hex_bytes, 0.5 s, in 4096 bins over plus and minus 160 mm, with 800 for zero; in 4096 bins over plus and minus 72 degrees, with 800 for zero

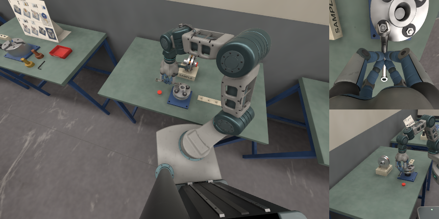R 26 562 462, 0 100 0, -87 0 -49, 7, tips 0 -13 157, 14 0 157, 0 13 158, -12 0 158. Base. Camera 685, 0 91 42, 100 0 0

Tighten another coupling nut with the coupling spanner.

7467198097FD7FEA10FFF800800800800800800800800800800800800800800800
